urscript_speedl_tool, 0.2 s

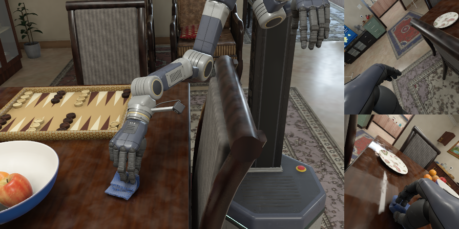R -125 538 696, -9 95 -28, -31 -30 -90, 16, tips 15 32 125, 24 62 126, 6 63 126, -10 40 64, -21 39 58. L 318 260 886, 0 100 0, 4 0 100, 96, tips 15 12 123, 21 -106 124, 4 -106 125, -13 -107 122, -28 -104 102. Camera 1316, -2 47 88, 100 5 0

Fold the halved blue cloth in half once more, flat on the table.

speedl(in_tool([0.000, 0.005, 0.020, 0.66, 0.00, 0.04]), a=5) # right
rq_move(218) # right
set_thumb([0.000, 0.000, 0.000]) # right
set_index([0.001, -0.005, 0.001]) # right
set_middle([0.000, -0.006, 0.001]) # right
set_ring([0.000, 0.000, 0.000]) # right
set_little([-0.001, 0.000, 0.006]) # right
speedl(in_tool([0.000, 0.000, 0.000, 0.00, 0.00, 0.00]), a=5) # left
rq_move(0) # left
set_thumb([0.000, 0.000, 0.000]) # left
set_index([0.000, 0.000, 0.000]) # left
set_middle([0.000, 0.000, 0.000]) # left
set_ring([0.000, 0.000, 0.000]) # left
set_little([0.000, 0.000, 0.000]) # left
